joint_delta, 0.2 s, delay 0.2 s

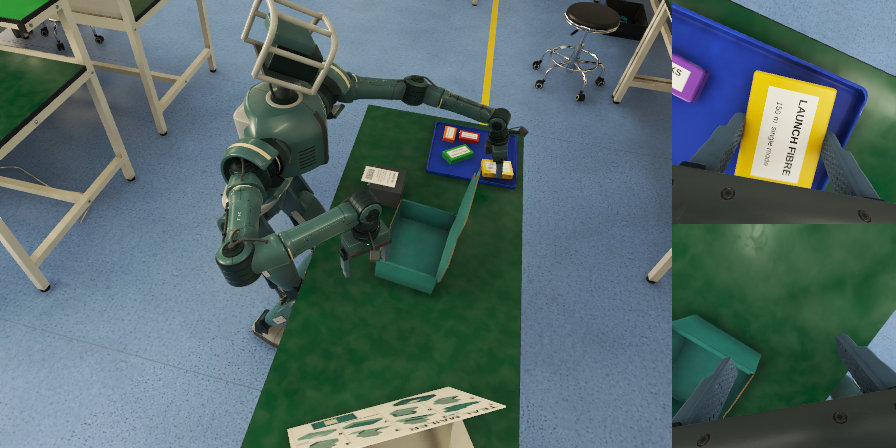R joints 105 65 -90 117 -82 96 -88, 406 -277 211, 9 0 -100, -64 -77 -6, 100. L joints 75 42 -76 44 75 -72 21, 630 457 37, 22 8 -97, 33 -94 0, 75. Torso joints 332. Base. Camera 623 -989 1215, -26 60 -76, 91 42 3

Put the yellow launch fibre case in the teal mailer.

R500500500500500499500500 L550607488776499405645495 B500500500
